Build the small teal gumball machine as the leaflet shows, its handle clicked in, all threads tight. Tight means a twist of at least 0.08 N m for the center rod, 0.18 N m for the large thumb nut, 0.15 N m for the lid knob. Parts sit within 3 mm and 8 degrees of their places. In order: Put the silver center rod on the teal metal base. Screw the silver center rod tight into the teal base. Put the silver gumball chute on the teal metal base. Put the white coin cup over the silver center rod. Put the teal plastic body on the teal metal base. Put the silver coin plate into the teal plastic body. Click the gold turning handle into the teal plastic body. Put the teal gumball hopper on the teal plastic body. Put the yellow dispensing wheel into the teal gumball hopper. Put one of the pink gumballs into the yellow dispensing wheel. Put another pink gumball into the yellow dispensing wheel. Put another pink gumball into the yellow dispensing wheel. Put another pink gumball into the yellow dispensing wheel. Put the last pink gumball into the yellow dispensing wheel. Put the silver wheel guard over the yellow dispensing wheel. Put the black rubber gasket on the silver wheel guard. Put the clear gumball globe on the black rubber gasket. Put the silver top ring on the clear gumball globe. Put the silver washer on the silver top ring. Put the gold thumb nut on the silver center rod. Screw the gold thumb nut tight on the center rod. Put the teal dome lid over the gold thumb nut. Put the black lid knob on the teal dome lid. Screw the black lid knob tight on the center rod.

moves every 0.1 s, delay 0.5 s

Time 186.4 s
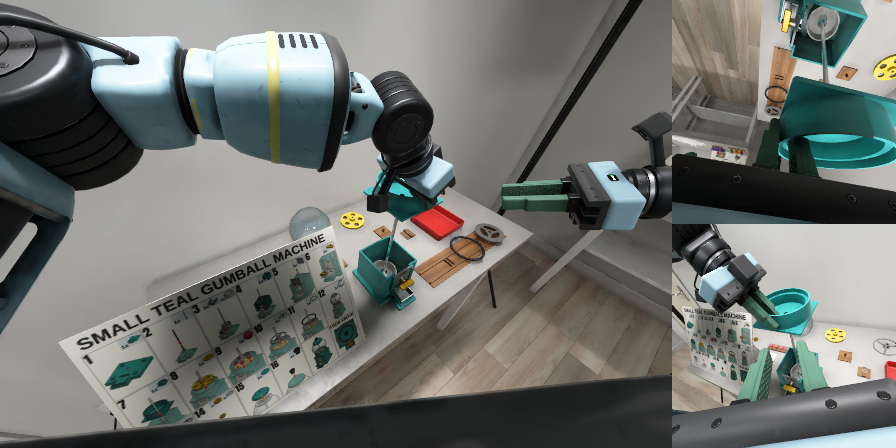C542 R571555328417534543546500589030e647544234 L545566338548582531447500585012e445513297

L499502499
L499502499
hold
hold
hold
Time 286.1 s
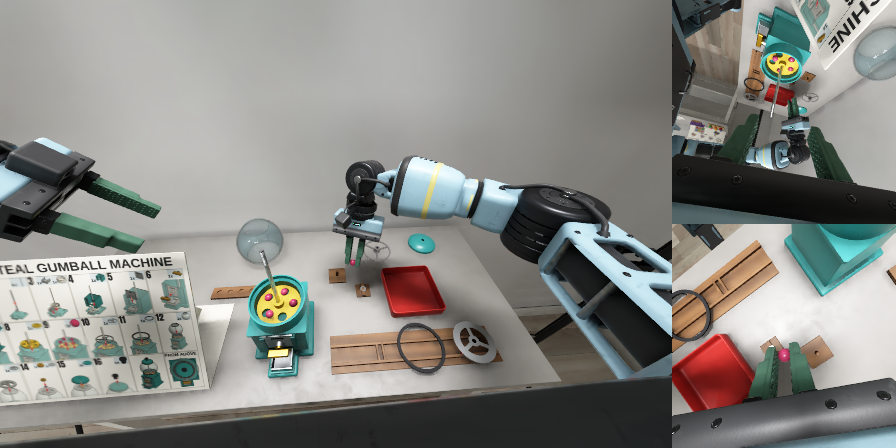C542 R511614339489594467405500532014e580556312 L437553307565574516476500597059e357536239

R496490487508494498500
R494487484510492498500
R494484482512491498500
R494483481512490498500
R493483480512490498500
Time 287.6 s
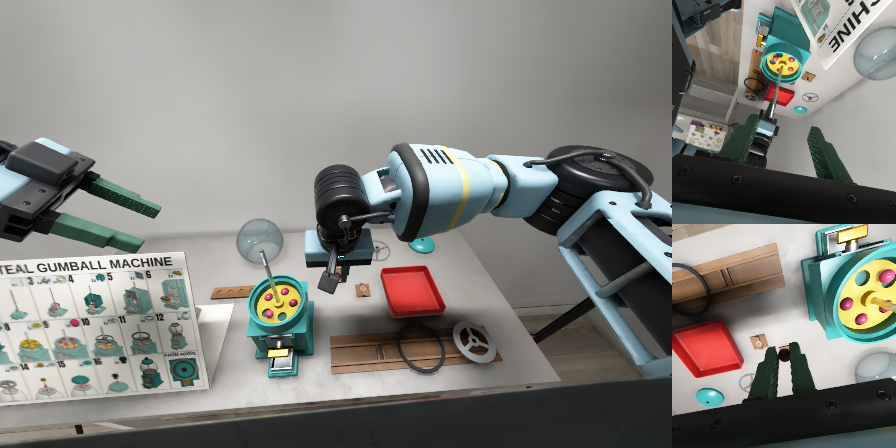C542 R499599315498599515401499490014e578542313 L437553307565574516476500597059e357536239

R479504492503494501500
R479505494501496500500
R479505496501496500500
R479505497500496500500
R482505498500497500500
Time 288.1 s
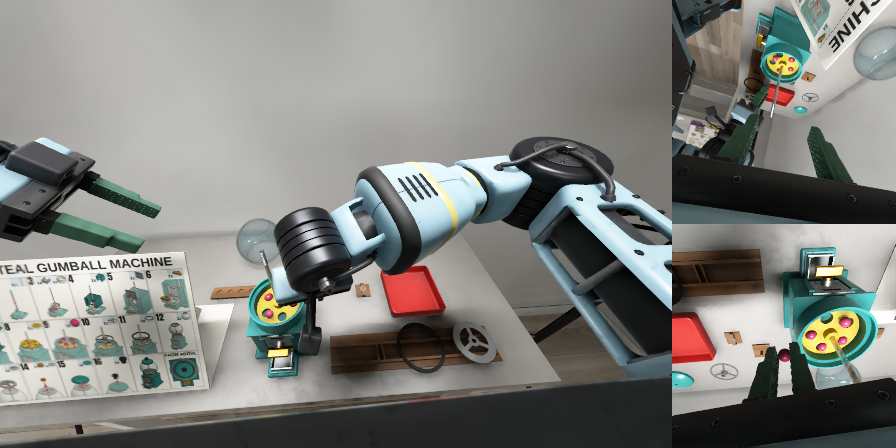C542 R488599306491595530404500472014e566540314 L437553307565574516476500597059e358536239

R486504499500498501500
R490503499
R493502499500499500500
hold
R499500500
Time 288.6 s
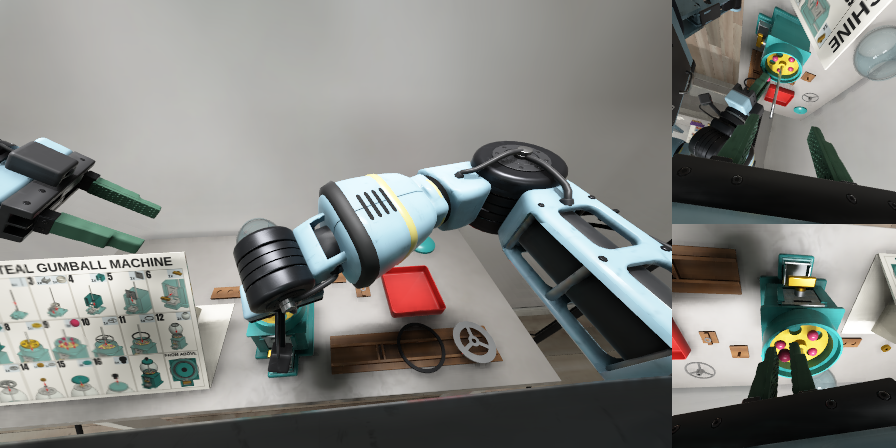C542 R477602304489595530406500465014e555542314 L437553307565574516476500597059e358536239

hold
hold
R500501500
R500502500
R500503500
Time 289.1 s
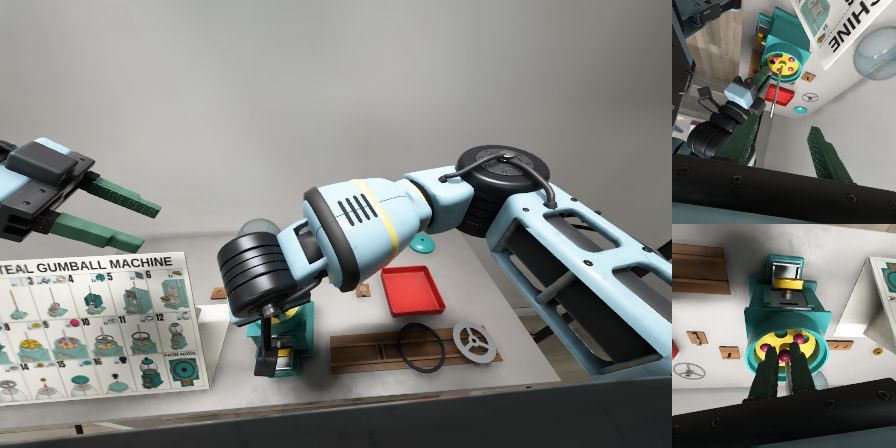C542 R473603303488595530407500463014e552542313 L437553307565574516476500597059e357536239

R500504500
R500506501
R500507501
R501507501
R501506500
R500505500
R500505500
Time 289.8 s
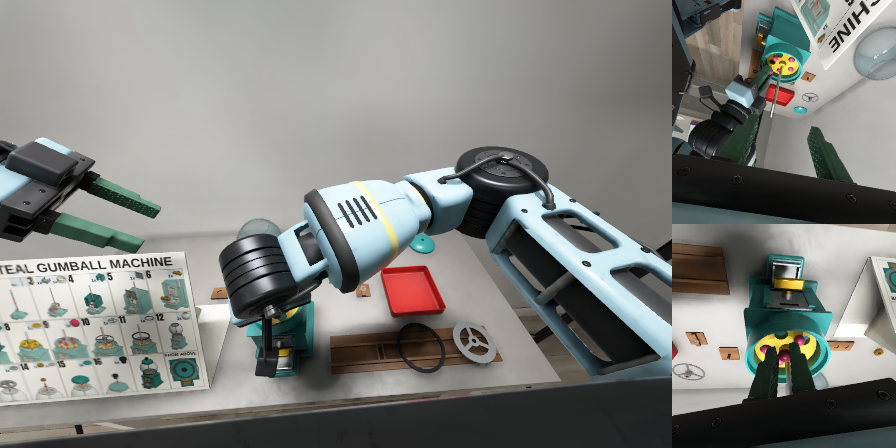C542 R473605303488595530407500463014e552544313 L437553307565574516476500597059e357536239

R500504500
hold
R500501500
R500500500500500500515
R500500500500500500504
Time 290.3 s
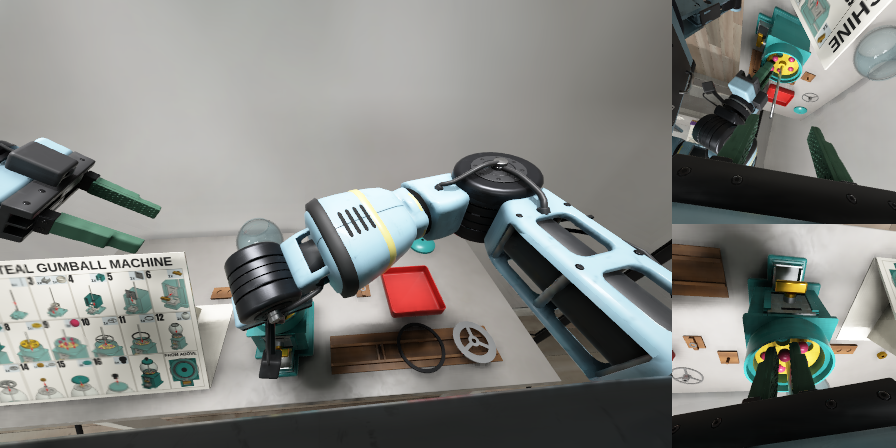C542 R473608304488595530407500463014e552545313 L437553307565574516476500597059e357536239

hold
hold
hold
hold
R500500500500500500494
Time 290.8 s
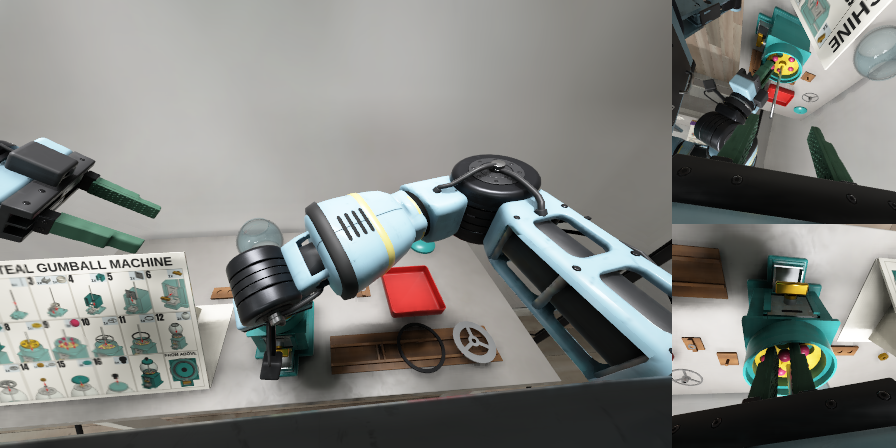C542 R474609304488595530407500463024e552546313 L437553307565574516476500597059e357536239

R500500500500501500489
R500500501501504500500
R500500501501507500495
R500501501501510500500
R500501500501512500500
R499501500502514500500
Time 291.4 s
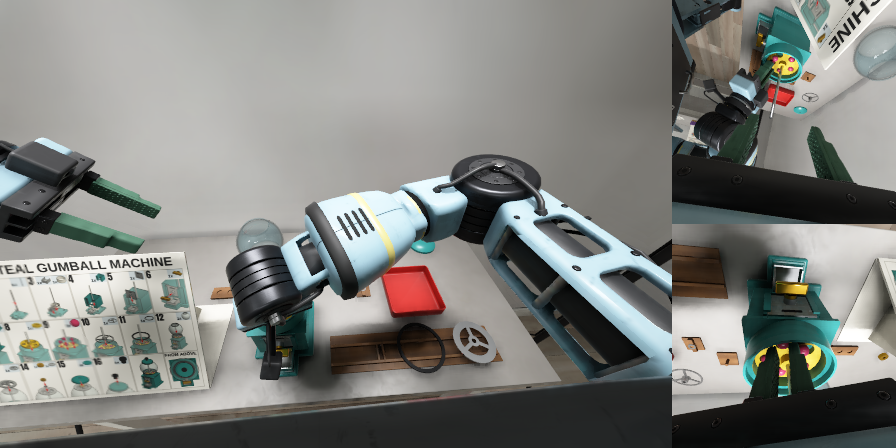C542 R474609304488595530407500464006e552546313 L437553307565574516476500597059e357536239

R499500500502516500500
R499500500502517500500
R499500500502516500500
R499501500502516500500
R499501500501516500500
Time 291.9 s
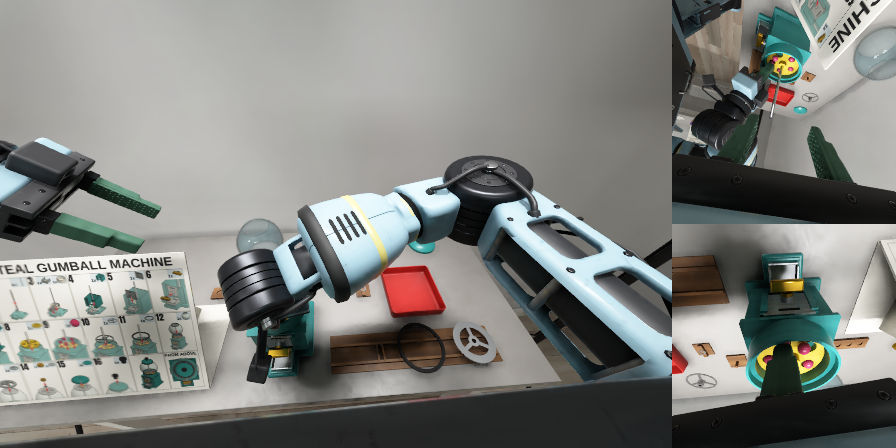C542 R473609304495594534401500483000e548546313 L437553307565574516476500597059e357536239

R499501500501514500500
R499501501502511500500
R498501501501507500500
R497501501500504500500
R497501501
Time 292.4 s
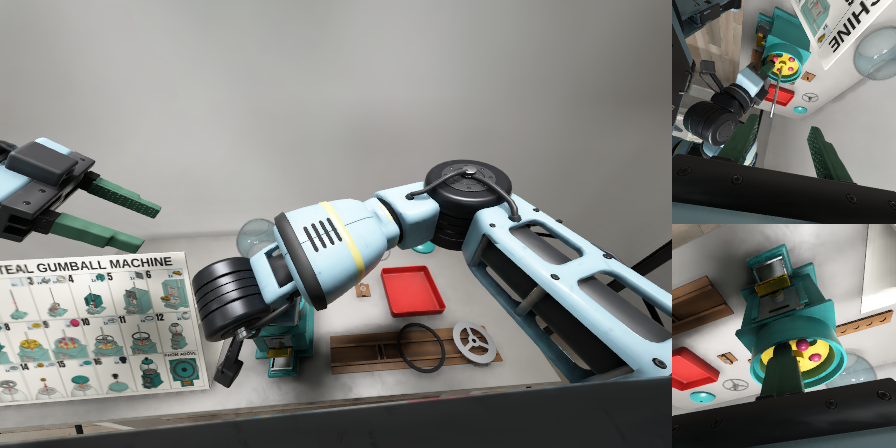C542 R473609304505593537401500512000e541547311 L437553307565574516476500597059e357536239

R497501501500501500500
R496500501
R497500501
R498500501
R498500501
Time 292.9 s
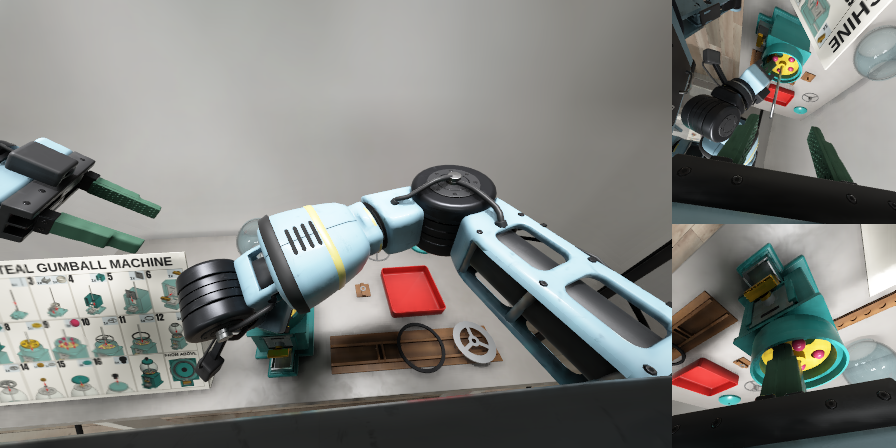C542 R472610305511592537404500527000e538548310 L437553307565574516476500597059e357536239

hold
R500500500
hold
hold
R500497500
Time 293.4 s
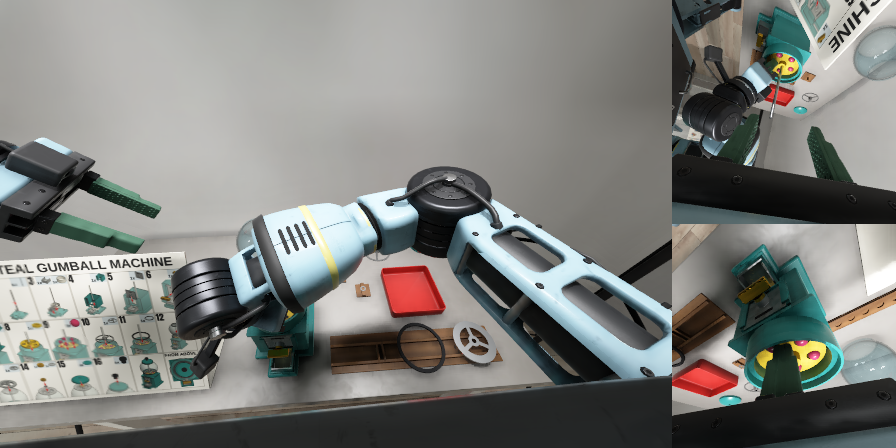C542 R470610305511592537404500528000e536548310 L437553307565574516476500597059e358536239

R500494500500500500514
R500490500500500500506
R502486500501500500508
R505484500
R510484500501500500496
R518485500502500499500e513476502
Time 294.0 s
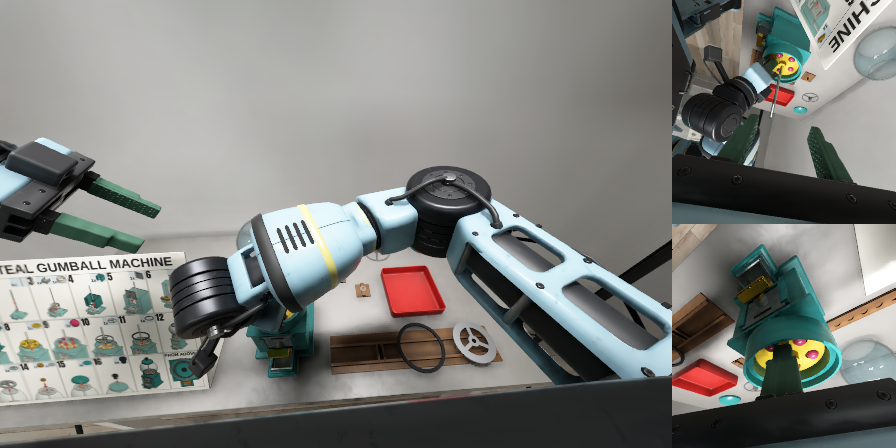C542 R470608305511592537404500528006e536548310 L437553307565574516476500597059e358536239

R525488500503499499504e517472502
R531491499504499499500
R537495500504500498505
R538497503505500498500
R537500507505499498504
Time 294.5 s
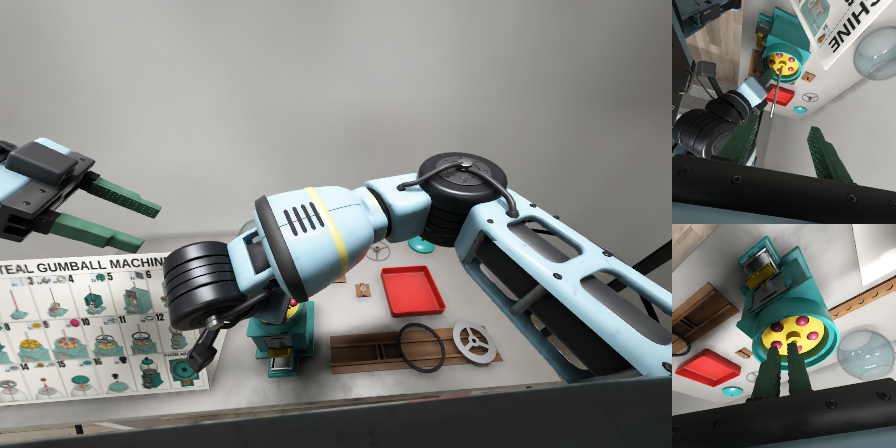C542 R475601305511591539404500527010e540540311 L437553307565574516476500597059e358536239

R534503513504499499500
R533506519504500499503
R531508525505500498500
R530510529505499498503
R529512531504499499500
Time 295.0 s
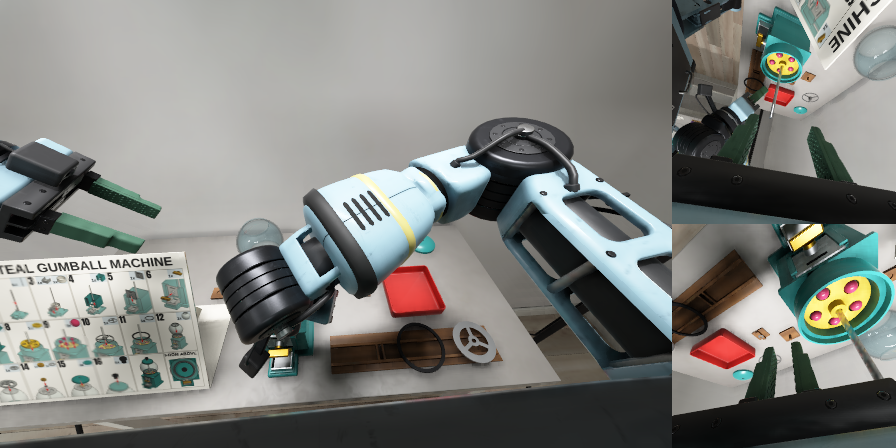C542 R494598306512587547403500526023e555534313 L437553307565574516476500597059e357536239

R529513531504500499500
R528513532504500499500
R525513532504500499503
R521514532504500499500
R517515533503499499500
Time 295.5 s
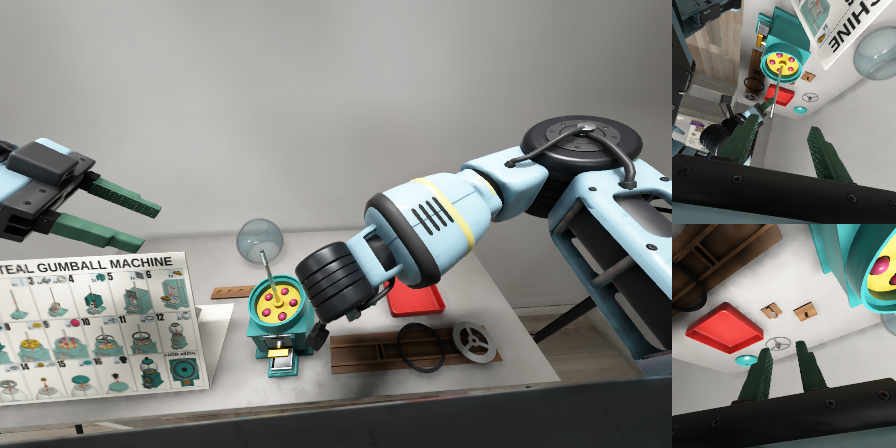C542 R511603320514583555403500524029e574534313 L437553307565574516476500597059e358536239

R514517533502499499500
R513518532502500500500
R512518532502500500500
R511516532502500500500
R511517531
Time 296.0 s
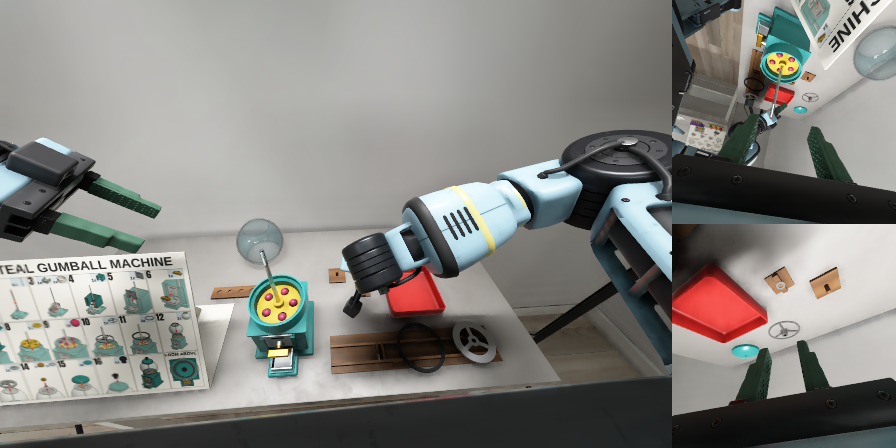C542 R524611338515578560403500524032e587538311 L437553307565574516476500597059e357536239

R511517532502500500500
R510517531502500499500
R510517530502500499500
R508517527e495508502
R506516523
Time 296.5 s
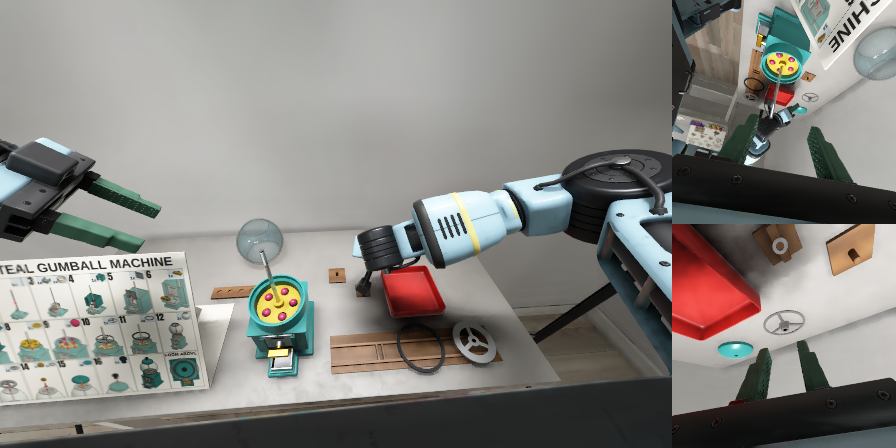C542 R531620356515577562403500524032e590544310 L437553307565574516476500597059e357536239

R503515518501500500500
R502514514
R500511510
R500509507
R499507504
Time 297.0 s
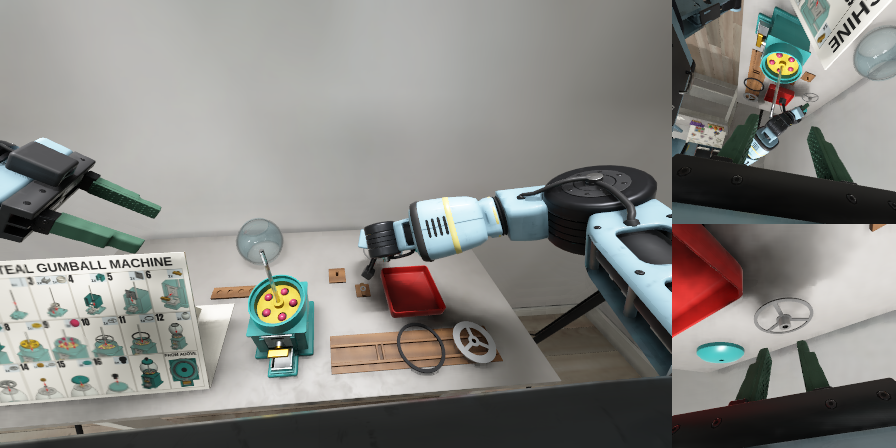C542 R535630371516575564403500524032e588549311 L437553307565574516476500597059e357536239

R499504503
R500502502
hold
hold
hold
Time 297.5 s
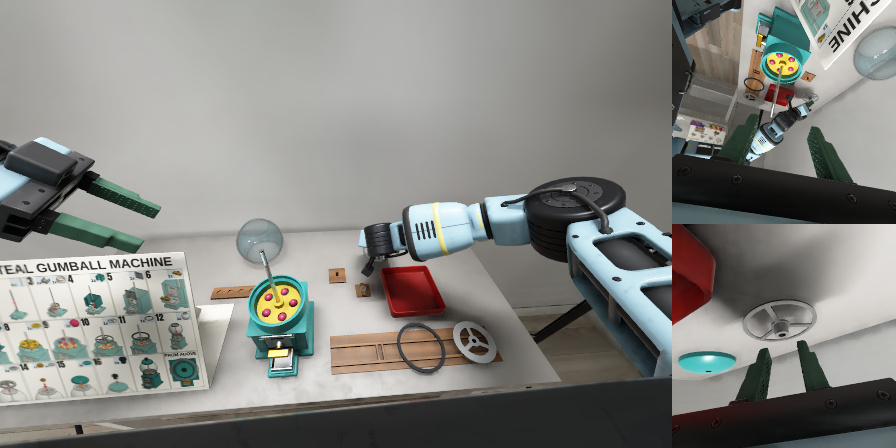C542 R536636377517574565403500525032e585554311 L437553307565574516476500597059e357536239

R500501500
R500502500
R500503500
R500505500
R500506500
R500507500
R500506501
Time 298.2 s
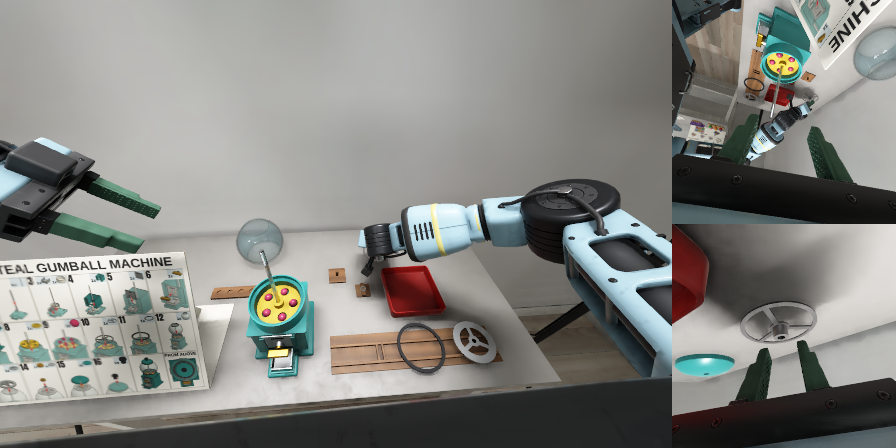C542 R536636377517574565403500524032e585554311 L437553307565574516476500597059e358536239

R500505501
R500504500
R500503499
hold
hold
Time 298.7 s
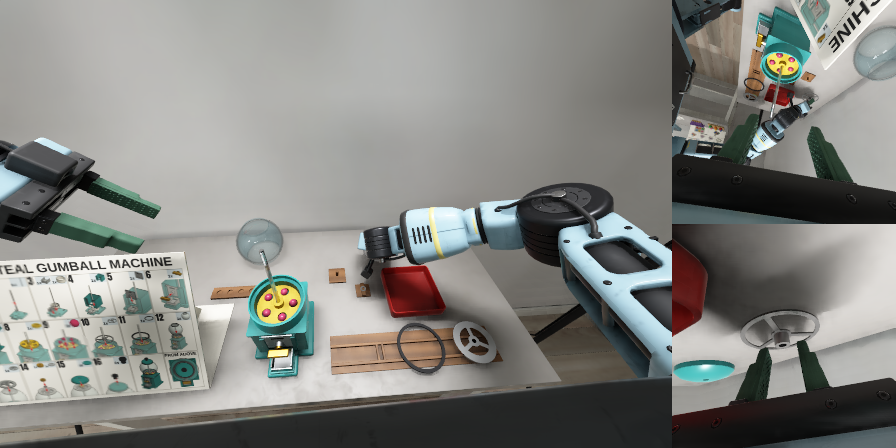C542 R536640377516574565403500524032e584556311 L437553307565574516476500597059e357536239

R500500500500500500478
hold
hold
hold
hold
R500500500500500500493
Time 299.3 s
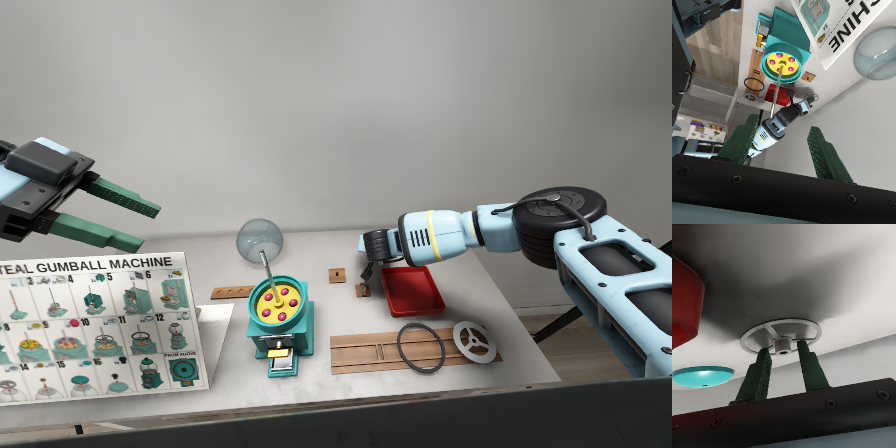C542 R536641377516574565403500524032e584557311 L437553307565574516476500597059e357536239

hold
R500500500500500500504
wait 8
R500498500 L500500500500500500504
R500496500
R500492500
R499488499500499500500
R497482497
R495477494500498500500
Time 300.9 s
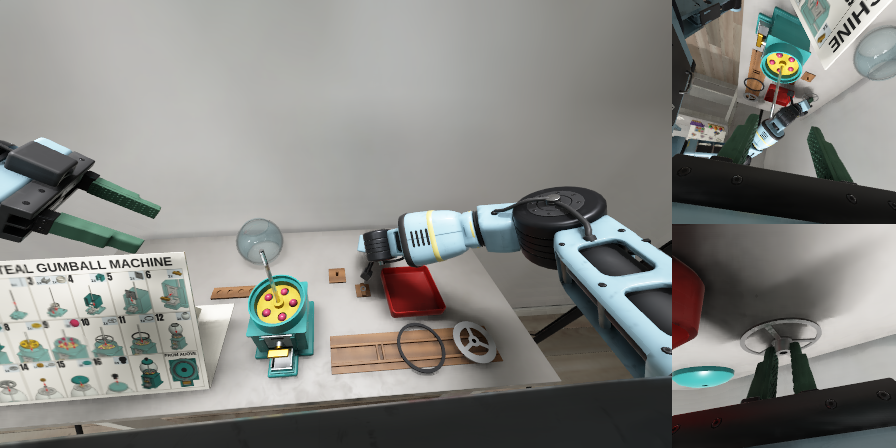C542 R536641377516574565403500524016e584557311 L437553307565574516476500597064e357536239

R493473491500496500500 L500500500500500500504
R491468489500495500500 L500500500500500500503
R489464486500494500500
R487463484500494500500
R486464483500493500500e505474496
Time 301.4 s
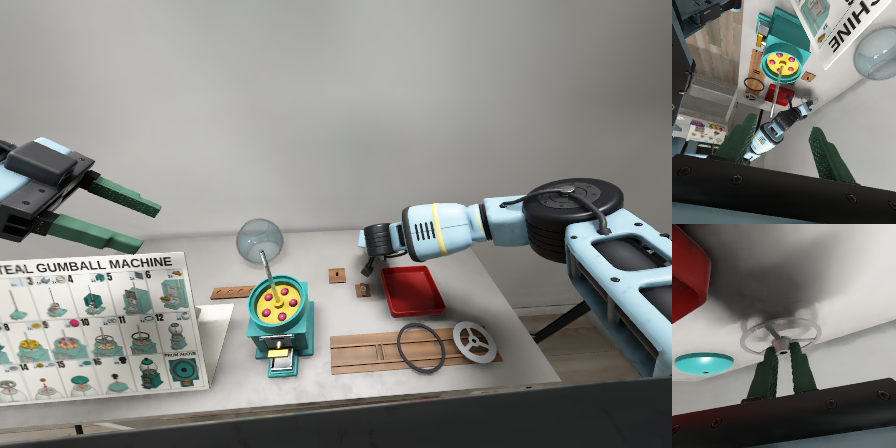C542 R534631375515574565402500522016e586552311 L437553307565574516476500597064e358536239

R484464482500491500500 L500500500500500500505
R483465481500490500500
R481468480499489500500 L500501500500500500505
R478469479500487500500 L500500500
R476470477500486500500
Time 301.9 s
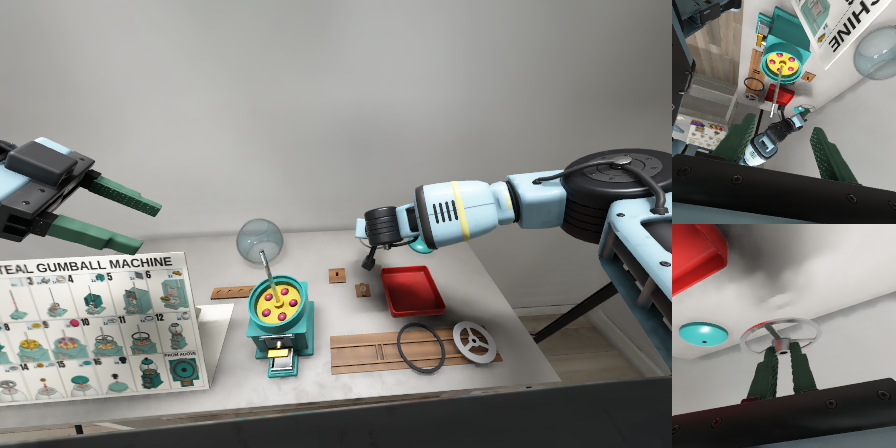C542 R528614368507574567401500511016e590539310 L437553307565574516476500597066e357536239

R475470476500485500500
R476470477500485500500 L500500500500500500505
R477470477500485500500 L500500500
R477471477500485500500 L500500500500500500504
R476471477500485500500e498480493
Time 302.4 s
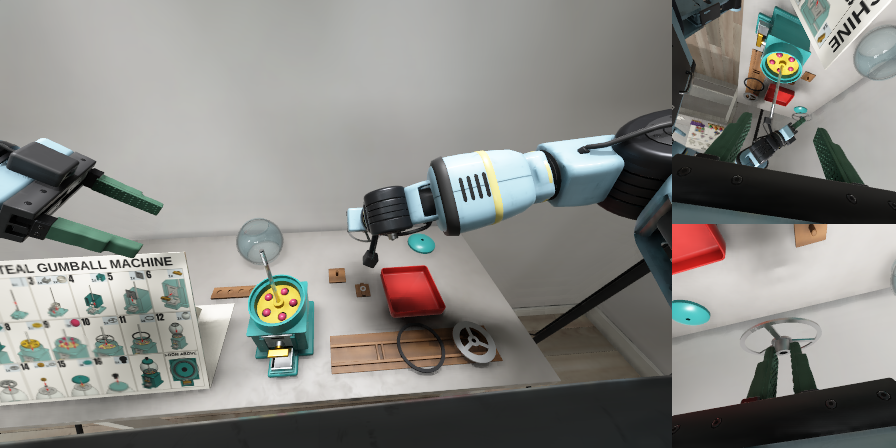C542 R517596356492574567401500488016e593528307 L437553307565574516476500597075e357536239

R475469476500485500500
R476469476500485500500
R476472476499485500500 L500501500500500500505
R476474477500486500500
R477478478500487500500 L500499500500500500503
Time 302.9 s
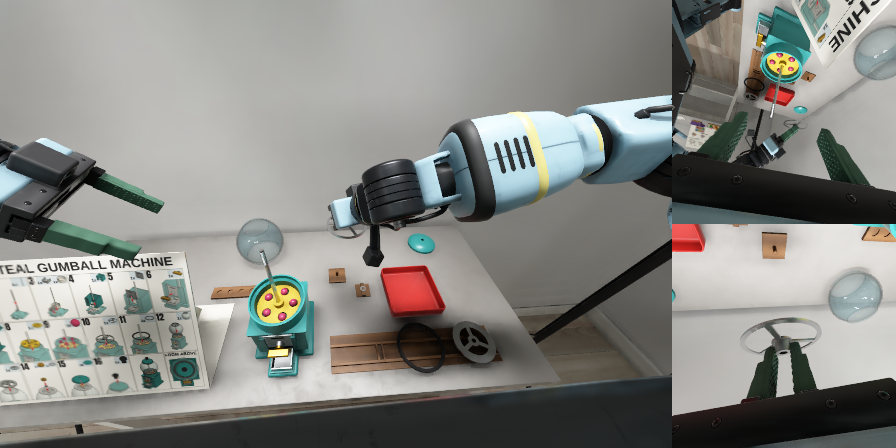C542 R504580344473574562408500460016e593518303 L437553307565574516476500597084e357536239

R478485479500488500500
R478489480500489500500
R478494480500490500500e487494501
R478497481500491501500 L500500500500500500504
R479498482500492501500
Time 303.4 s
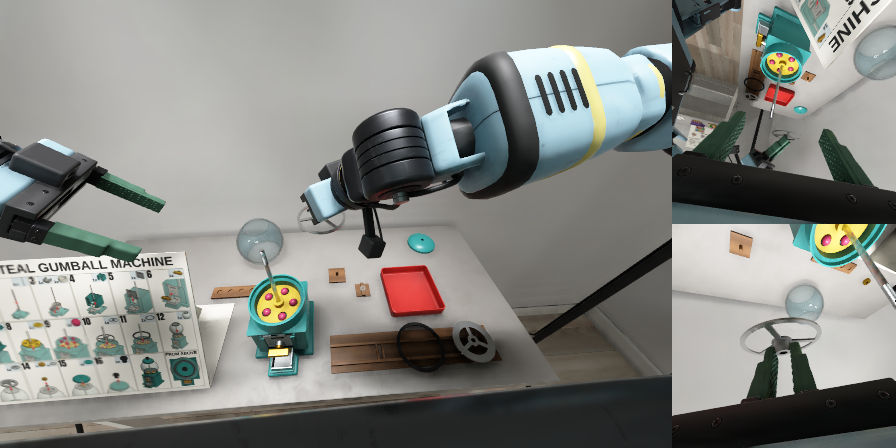C542 R491565331458574552422501437016e590510301 L437553307565574516476500597092e357537239

R480499482500492500500
R481500484500493500500
R483502486499494500500 L500500500500500500503
R486504488499495500500
R490505491500497500500
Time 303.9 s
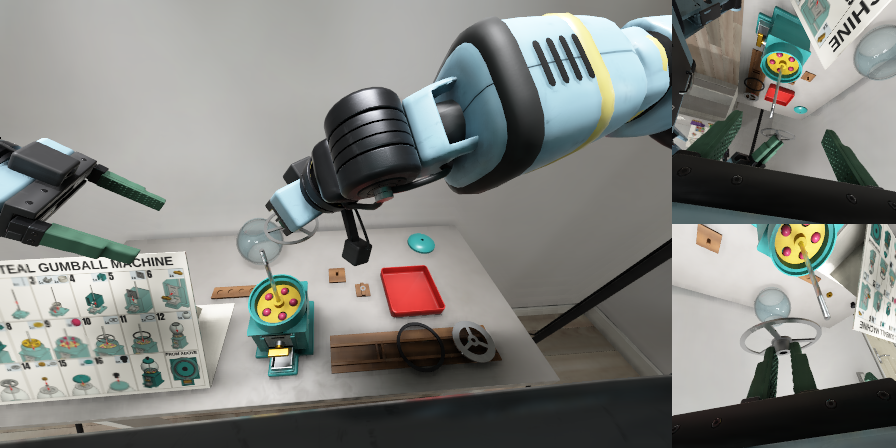C542 R479561320449574544435500424016e583508302 L437553307565574516476500597096e358536240

R494506494
R496506497500499500500
R498504499e497499500
R499503499 L500500500500500500505
hold
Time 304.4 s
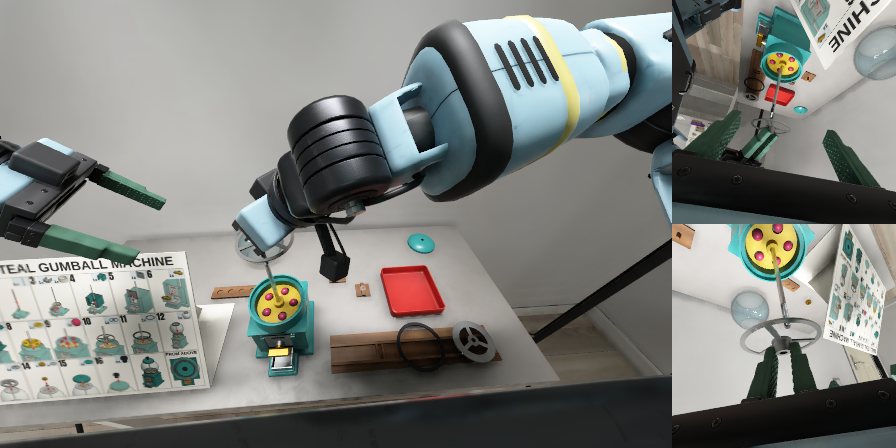C542 R470563313445574538443500418016e576508304 L437553307565574516476500597099e358536239

L500500500500500500496
hold
hold
L500500500500500500507
hold
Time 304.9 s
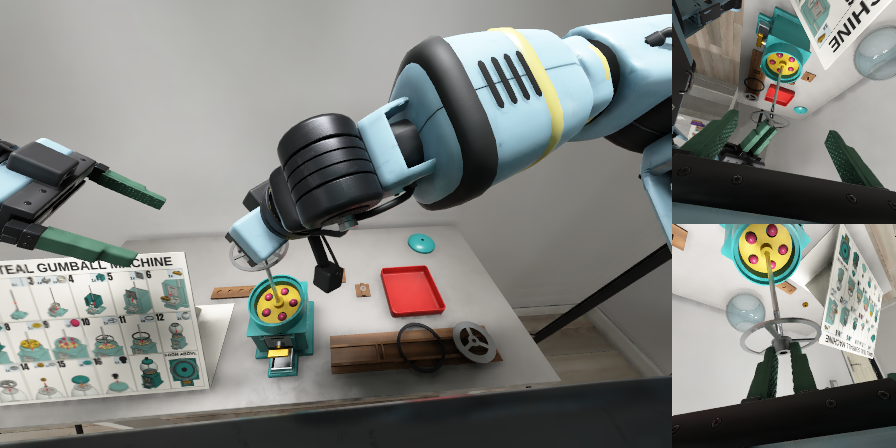C542 R469565312445574537444500417016e574508304 L437553307565574516476500597104e358536239

hold
hold
hold
hold
R500501500
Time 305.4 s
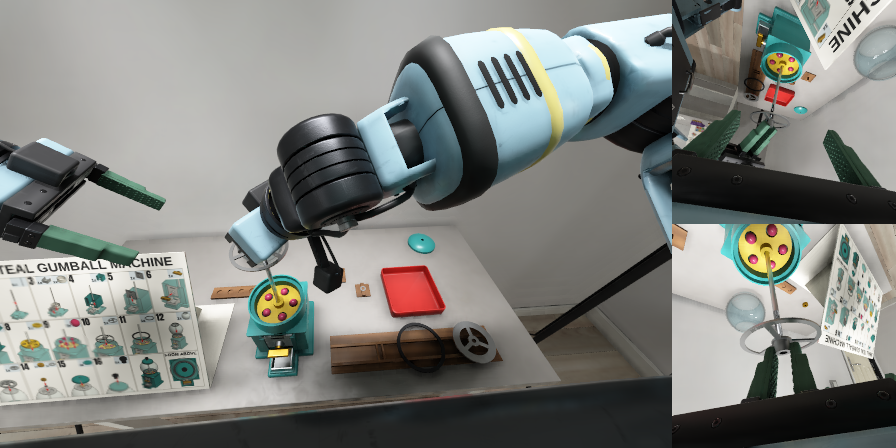C542 R469565312445574537444500417016e574508304 L437553307565574516476500597101e358536239

hold
R501502500
R501502501
R500502501
hold
R500501500
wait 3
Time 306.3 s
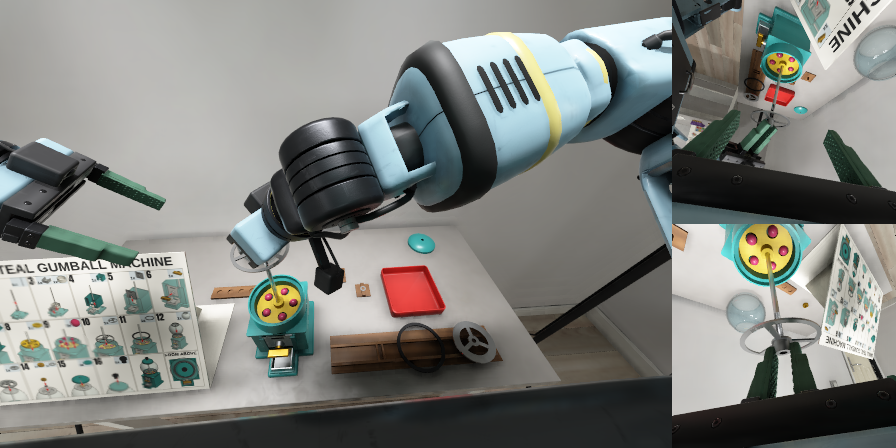C542 R469566312445574537444500417016e574509304 L437553307565574516476500597101e357536239

hold
R500501500
hold
R500502500
R500502499
R500503499
R500503500
R500503500
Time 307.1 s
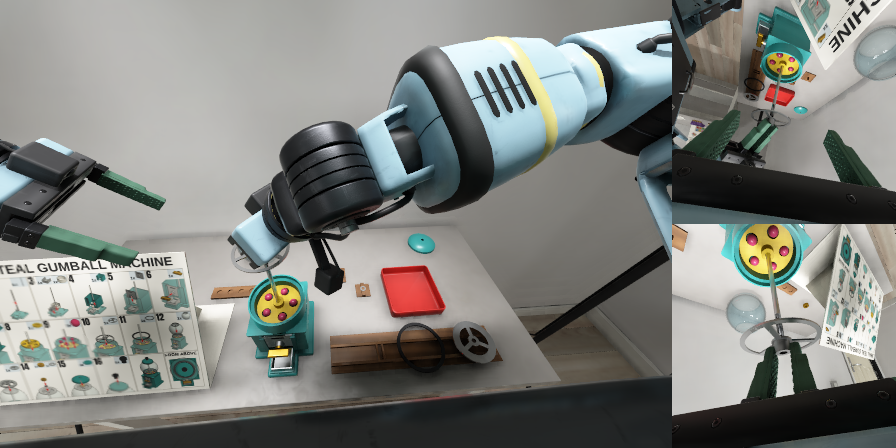C542 R469566312445574537444500417016e574509304 L437553307565574516476500597101e357536239

R500503500
R500503500
R500503500
R500502500
R501502500
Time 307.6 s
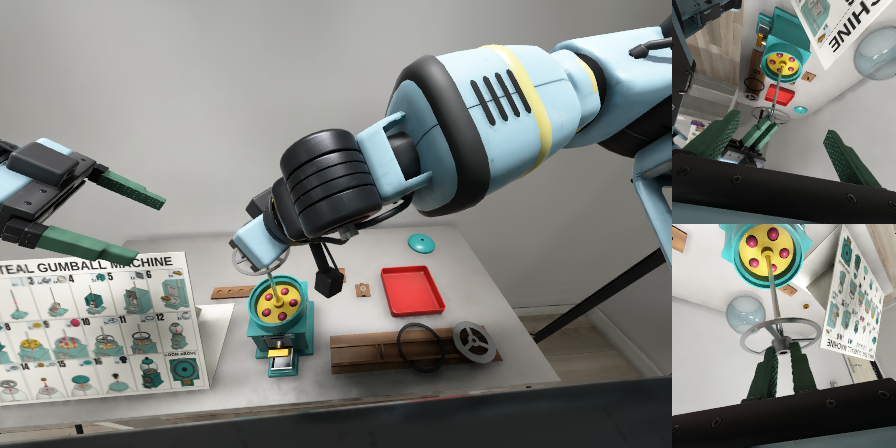C542 R469568312445574537444500417016e574510305 L437553307565574516476500597101e357536239

R501503500
hold
R500502500
hold
hold
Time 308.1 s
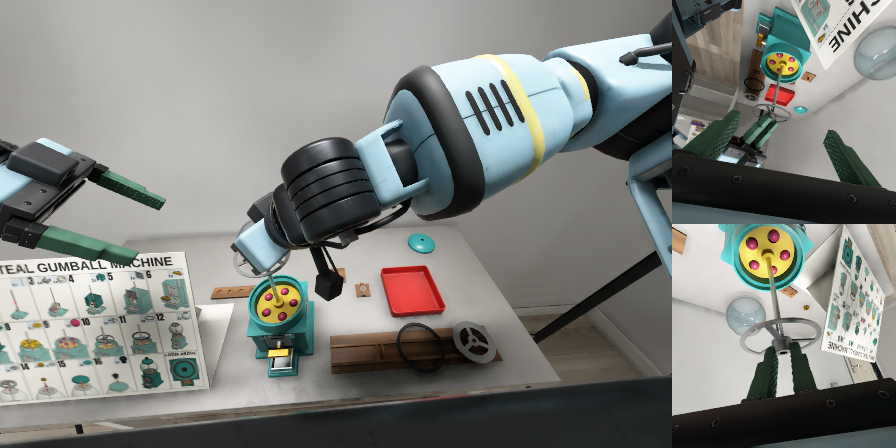C542 R470569312445574537444500417016e574511305 L437553307565574516476500597101e358536239

R500500500
hold
hold
R500501500
R500502500
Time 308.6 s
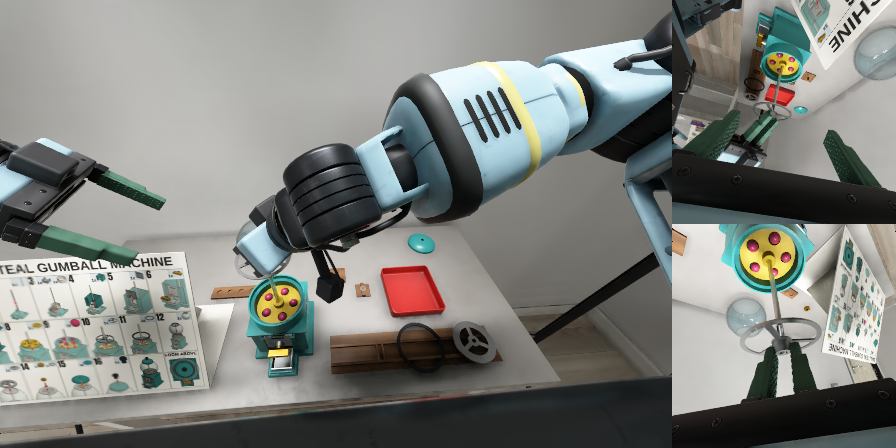C542 R470570312445574537444500417016e574511305 L437553307565574516476500597101e357536239

R500504500
R499506500
R499508500
R500509500
R500509500
R500509500
R500509500
R501514500
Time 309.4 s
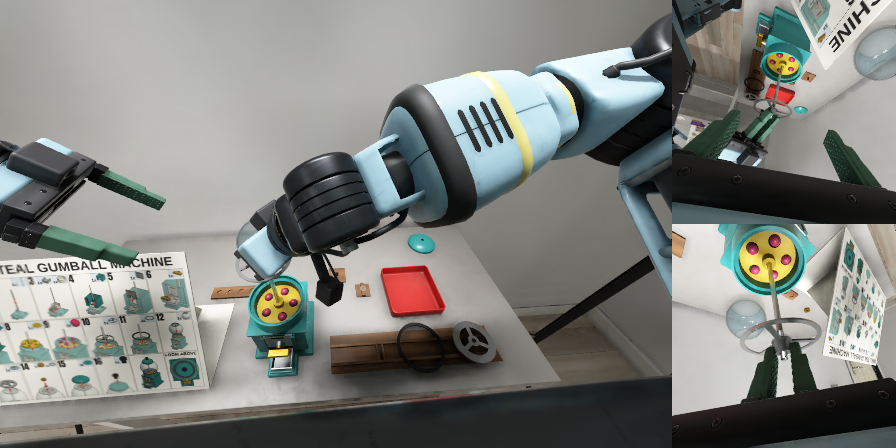C542 R469573312445574537444500417016e573513306 L437553307565574516476500597101e358536239

R501517500
R500513500
R500513499e497506503
R500514500
R500514500
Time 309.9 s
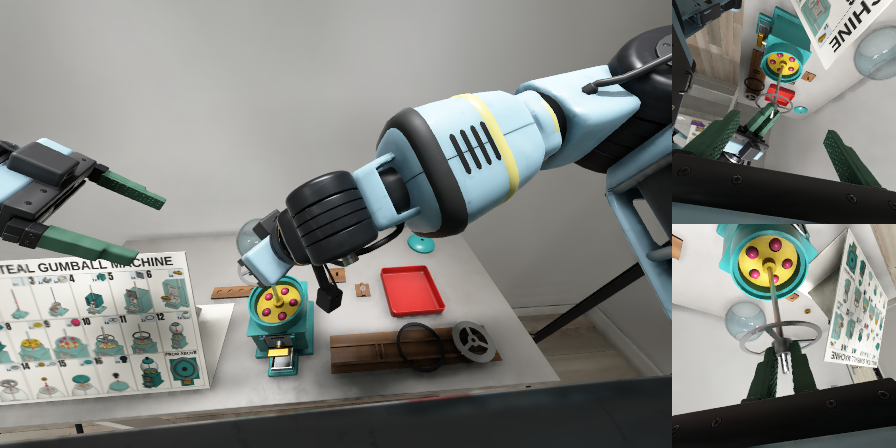C542 R469578312445574537444500417016e572516308 L437553307565574516476500597101e357537240

R500514500
R500515500
R500515500
R500514500
R500514499
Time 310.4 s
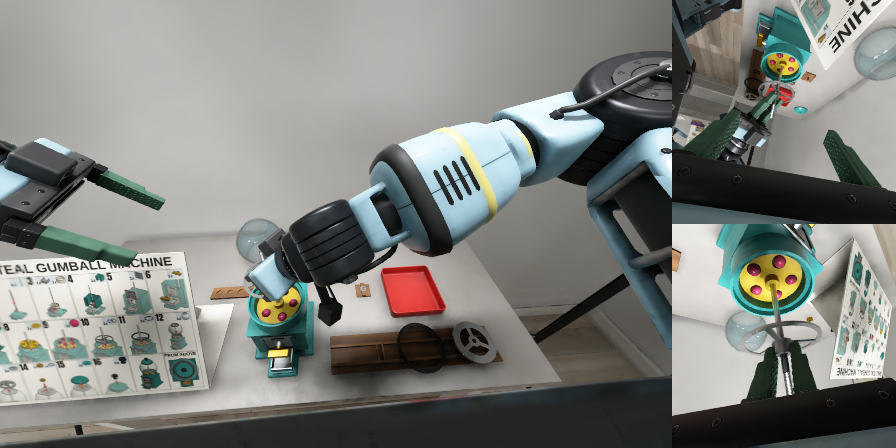C542 R469586312445574537444500417016e571521309 L437553307565574516476500597101e358536239

R500515500
R500515500
R500514500
R500513500
R500512500
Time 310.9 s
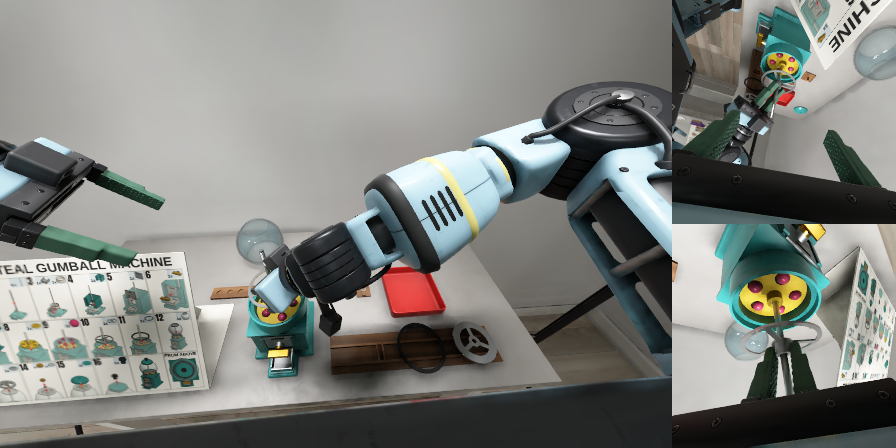C542 R469594311445574537444500417016e570527311 L437553307565574516476500597101e357536239

R500511499e497506501
R500509500
R500507500
R500505500
R500504500
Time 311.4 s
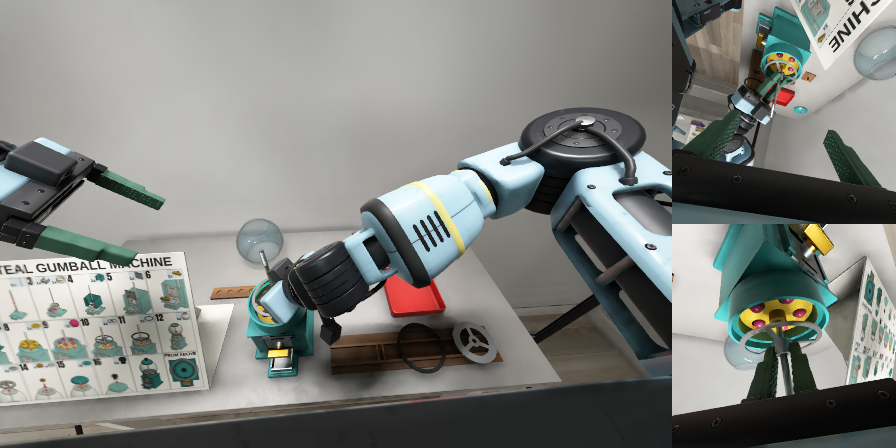C542 R469601311445574537444500417016e569533313 L437553307565574516476500597101e358536239

R500503500
hold
hold
hold
R500500500
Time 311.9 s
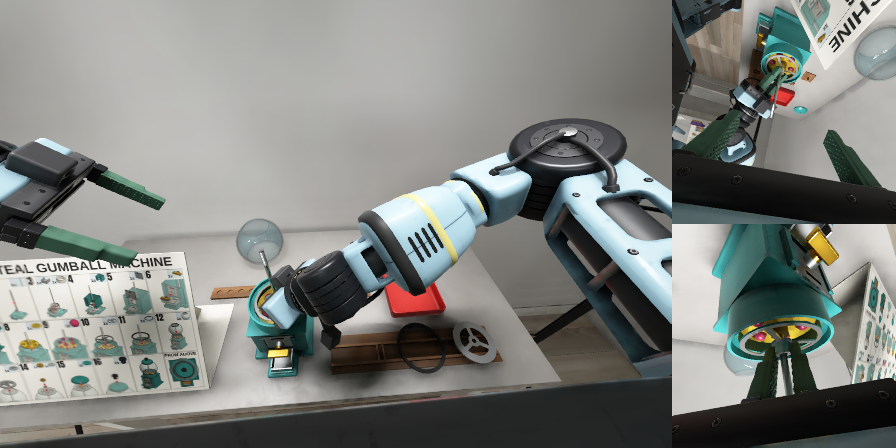C542 R469605312445574537444500417016e568535313 L437553307565574516476500597101e357536239

R500501500
hold
R500501500
R500501500
R500502500
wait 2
R501500499
